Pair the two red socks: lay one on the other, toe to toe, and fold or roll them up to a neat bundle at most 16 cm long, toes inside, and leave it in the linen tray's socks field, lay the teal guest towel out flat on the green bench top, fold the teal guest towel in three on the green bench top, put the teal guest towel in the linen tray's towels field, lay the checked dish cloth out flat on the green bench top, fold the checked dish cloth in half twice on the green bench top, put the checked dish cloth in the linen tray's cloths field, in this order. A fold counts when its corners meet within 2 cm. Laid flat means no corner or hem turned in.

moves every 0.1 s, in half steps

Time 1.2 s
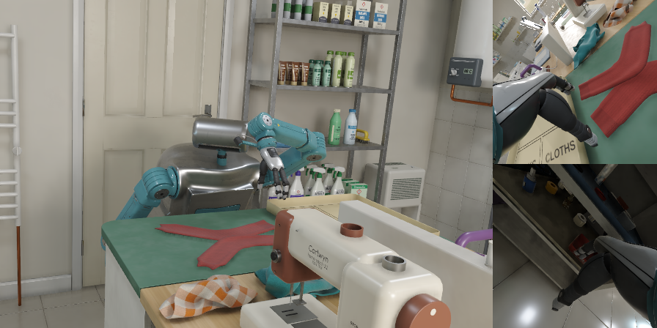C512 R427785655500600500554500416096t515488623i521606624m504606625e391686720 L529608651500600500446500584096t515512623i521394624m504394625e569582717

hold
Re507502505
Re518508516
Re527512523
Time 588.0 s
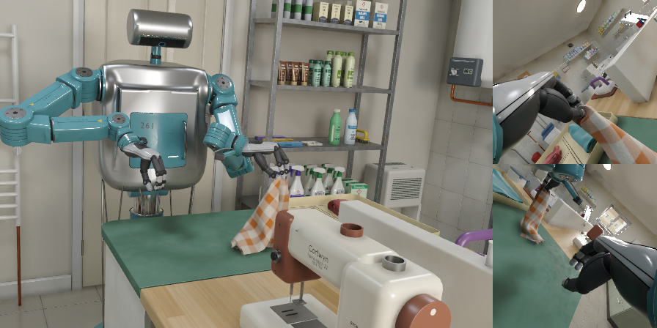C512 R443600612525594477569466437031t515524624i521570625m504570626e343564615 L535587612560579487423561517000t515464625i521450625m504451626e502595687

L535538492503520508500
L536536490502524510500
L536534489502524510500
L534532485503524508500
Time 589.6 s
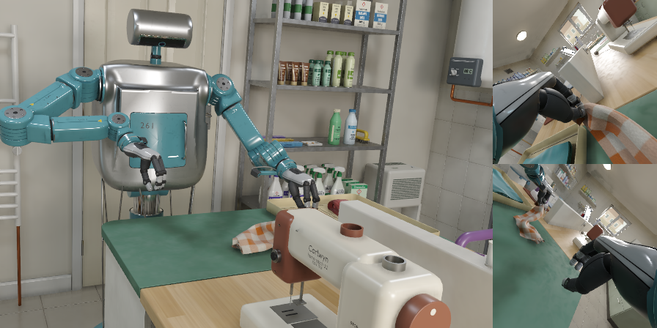C512 R443600612525594477569466437031t515524624i521570625m504570626e343564615 L553608600527590466445543571000t515464625i521450625m504451626e524593705

L509510491503522504500
L504504495501514503500
hold
L500500500
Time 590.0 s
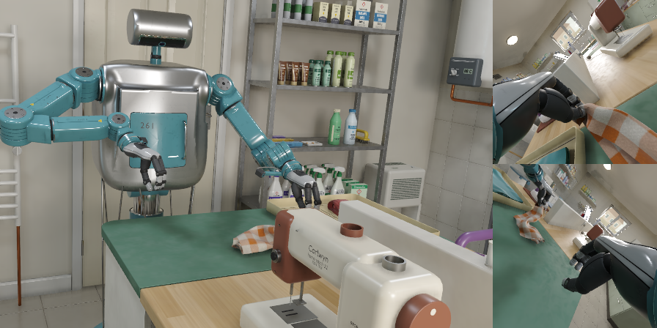C512 R443600612525594477569466437031t515524624i521570625m504570626e343564615 L554609599523591465450542576000t515464625i521450625m504451626e527591707

hold
hold
R529506505503492504500t500501500m500498499 L500500500500508500500
R558512508505486507500m500499499e556498480 L502500501500516500500
R570512507505482509500t500505499i500497499m500498499 L504500500500520500500
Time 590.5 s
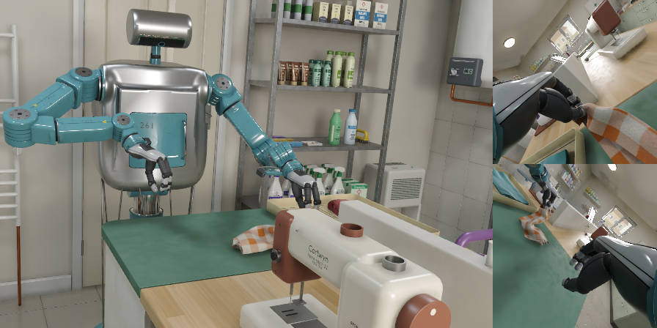C512 R449601613524595480573469440029t515524624i521570625m504569625e349564613 L554609599521591464455542578000t515464625i521450625m504451626e529590708

R567512503505482509500t500501500i500499500m500498500 L504500502500520500500
R564514502505482507500t500501500m500500501 L499500502499520502500
R564516502505482507500t500506499i500497500m500499500 L500500500497520501500
R565520502505480507500t500500501i500499500m500499500 L503500499498520499500
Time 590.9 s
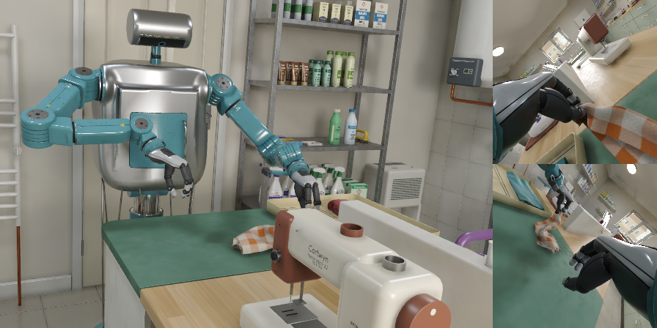C512 R463605613520597487583476449026t515527624i521568625m504568625e362564610 L554609599515590460467543584000t515464625i521450625m504451626e533586711

R567522503505480507500t500501500e561490494 L503500499500520500500
R565520502505482507500t500506499i500496499m500496499 L502500501502520501500
R564516502504482506500t500501500i500500501m501500500 L502498501500518500500
R562518505503482508500t500505499i500497500m500499500 L502500501500518500500
